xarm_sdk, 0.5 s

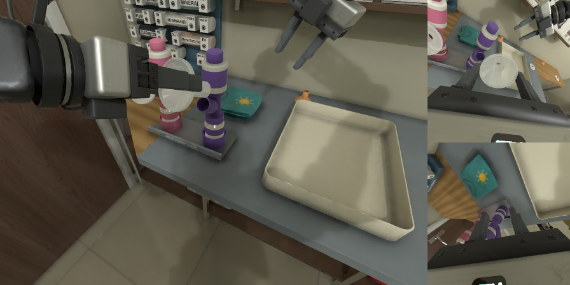R 496 -289 242, 32 22 -92, -81 -44 -39, 44. L 391 -32 257, 45 -78 -44, -71 -61 35, 75. Base. Head -15 43. Camera 120 -21 392, 71 -19 -68, -26 -97 0
right.set_servo_cartesian([496.1, -288.5, 241.8, -157.3, 2.3, -60.4])
right.set_gripper_position(339)
left.set_servo_cartesian([390.5, -31.6, 257.3, 141.6, -56.0, -16.0])
left.set_gripper_position(578)
base.move(0.0, 0.0, 0.0)
head.move(-14.9, 43.1)

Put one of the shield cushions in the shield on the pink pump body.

right.set_servo_cartesian([545.6, -390.3, 165.7, -167.2, -23.1, -48.9])
left.set_servo_cartesian([416.6, -35.6, 221.5, 179.5, -55.2, -41.7])
left.set_gripper_position(501)
